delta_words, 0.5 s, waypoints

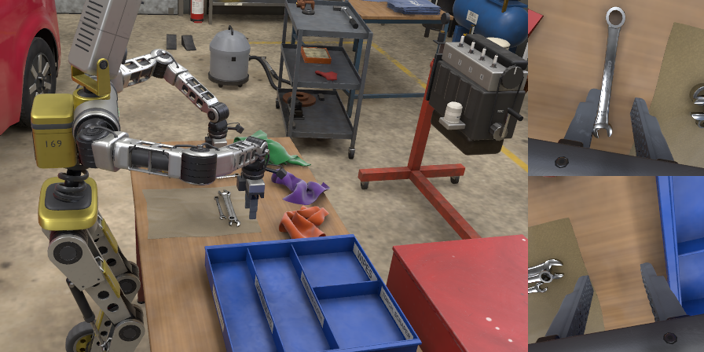R 33 998 1568, 0 100 0, 24 0 -97, 50. L -89 1069 1964, 3 100 0, 24 0 -97, 33. Base. Camera 1130, 4 49 87, 100 -7 0

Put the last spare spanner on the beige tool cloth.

R right 1 up 1 L left 2 down 38 away 8 tipnear 1 ccw 6 tipleft 2 open 1 B499500500
